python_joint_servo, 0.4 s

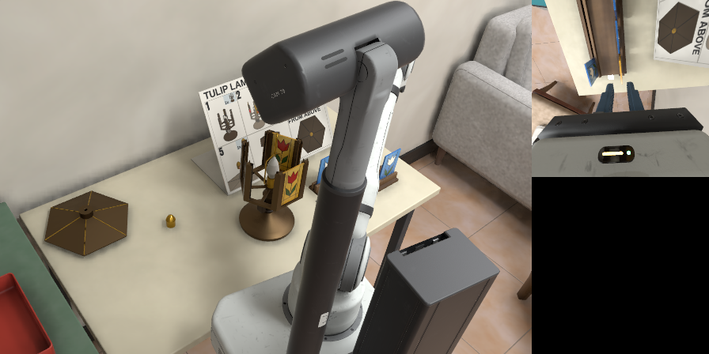R joints 45 43 73 0 64 34, 517 -461 965, 0 1 -100, 98 18 0, 22. Torso joints 479. Base. Camera -428 477 1826, 63 -40 -67, -47 -88 8
arm.servo_j([0.790, 0.751, 1.271, 0.005, 1.126, 0.597])
arm.gripper.move(0.022)
torso.move(0.479)
base.move(0.000, 0.000, 0.000)

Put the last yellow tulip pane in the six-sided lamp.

arm.servo_j([0.795, 0.857, 1.311, 0.005, 0.975, 0.589])
